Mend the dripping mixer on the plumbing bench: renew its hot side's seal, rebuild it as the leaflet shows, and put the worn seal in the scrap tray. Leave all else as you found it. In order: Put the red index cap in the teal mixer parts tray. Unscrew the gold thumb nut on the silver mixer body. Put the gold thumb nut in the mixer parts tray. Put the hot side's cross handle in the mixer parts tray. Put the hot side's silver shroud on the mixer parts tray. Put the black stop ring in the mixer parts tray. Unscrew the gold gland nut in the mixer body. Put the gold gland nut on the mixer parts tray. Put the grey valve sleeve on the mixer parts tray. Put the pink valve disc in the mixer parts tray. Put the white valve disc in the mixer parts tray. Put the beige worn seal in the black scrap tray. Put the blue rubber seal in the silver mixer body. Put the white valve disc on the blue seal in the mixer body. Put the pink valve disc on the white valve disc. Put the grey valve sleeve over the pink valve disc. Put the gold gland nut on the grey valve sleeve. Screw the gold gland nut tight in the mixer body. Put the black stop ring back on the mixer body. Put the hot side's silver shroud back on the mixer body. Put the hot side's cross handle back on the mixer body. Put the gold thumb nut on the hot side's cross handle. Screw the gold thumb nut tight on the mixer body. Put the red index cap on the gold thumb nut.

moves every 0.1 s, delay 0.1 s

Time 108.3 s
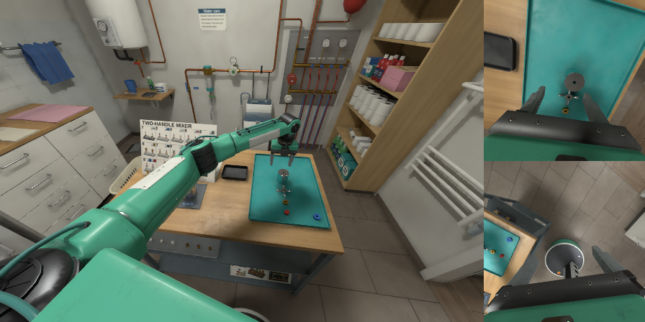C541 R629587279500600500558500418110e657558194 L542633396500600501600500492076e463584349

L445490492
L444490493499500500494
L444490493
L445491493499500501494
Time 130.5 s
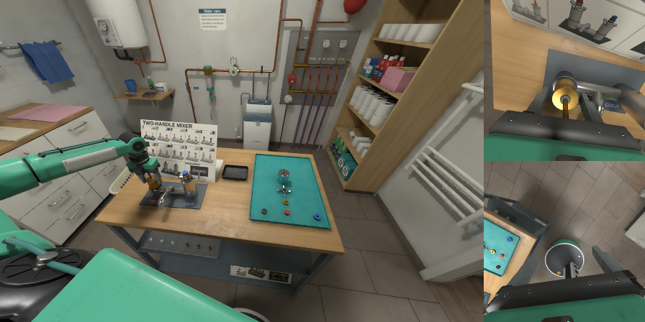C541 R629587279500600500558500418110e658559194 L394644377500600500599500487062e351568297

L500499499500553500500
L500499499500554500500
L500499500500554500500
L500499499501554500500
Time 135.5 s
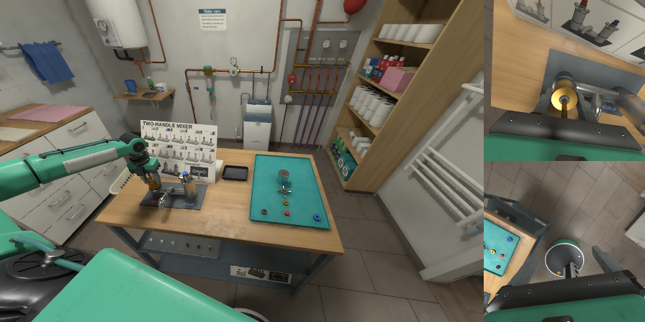C541 R629588279500600500558500418110e657559193 L394644377500600501599500511046e351569296

L499496498500452500500
L499496498500453500500
L499496498500453500500
L499496498500452500500
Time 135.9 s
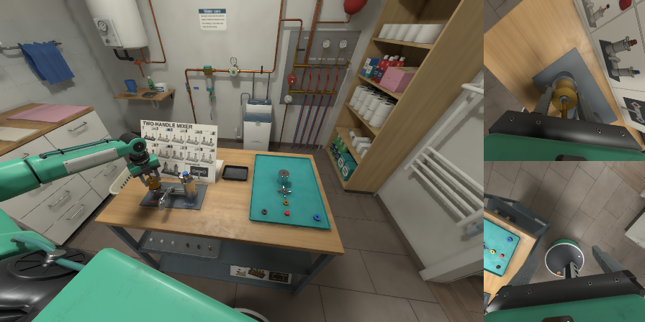C541 R629588279500600500558500418110e658559193 L394644377499600500569500572046e351569296

L499496498500452500500
L499496498500452500500
L499496498500452500500
L499496498500452500500
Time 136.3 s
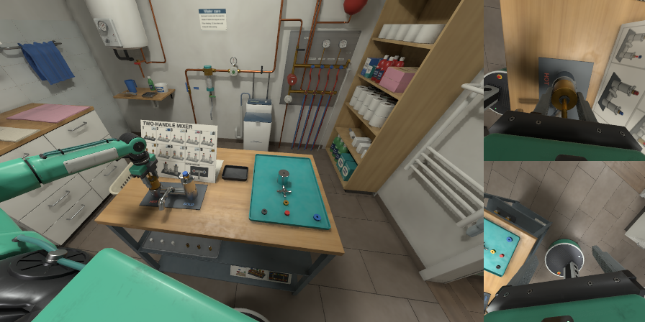C541 R629588279500600500558500418110e658559193 L395644377499600500507500600046e351569297

L499496498500454500500
L499496498500462500500
L498496499501472500500
L498496499501484500500
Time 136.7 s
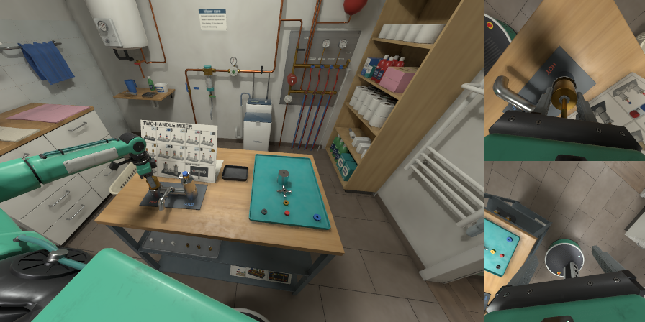C541 R629588279500600500558500418110e658559193 L395644377500600499446500584046e351569296

hold
hold
L499497499500500500516
L499498499500501500500
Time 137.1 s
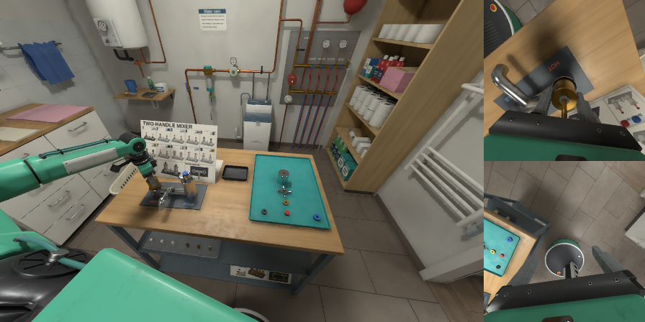C541 R629588279500600500558500418110e658559194 L394644377500600500435500576046e351569296

L499499498500510500500
L500500499500523500500
L500500499500537500500
L500500499500548500500
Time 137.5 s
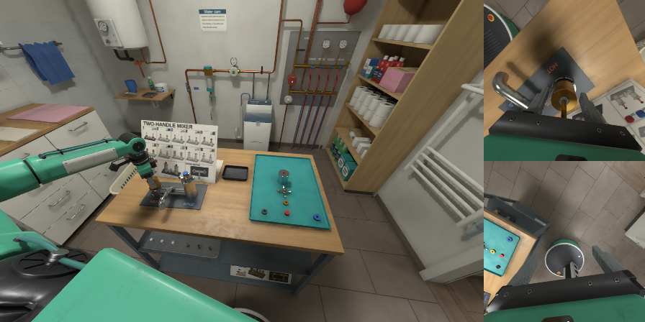C541 R629588279500600500558500418110e658559194 L394644377500600500448500586062e351569297

L500499499500553500500
L500499499500554500500
L500499499500553500500
L500499499500553500500
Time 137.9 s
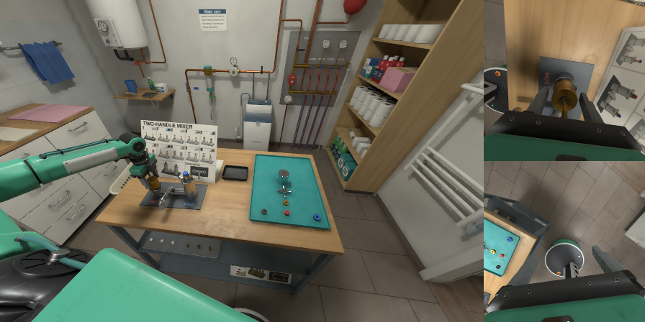C541 R629588279500600500558500418110e658559194 L394644377500600500521500598062e351569297

L501499499500554500500
L501499499500554500500
L500498499500554500500
L500498499500553500500
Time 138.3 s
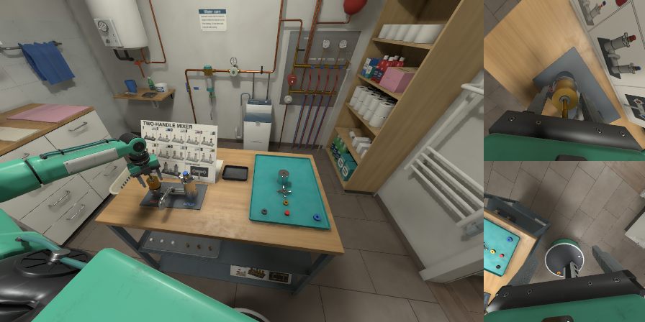C541 R629588279500600500558500418110e658559194 L394645377500600500584500554062e351570297

L500499499500553500500
L500499499500554500500
L499499499500554500500
L500499498500554500500
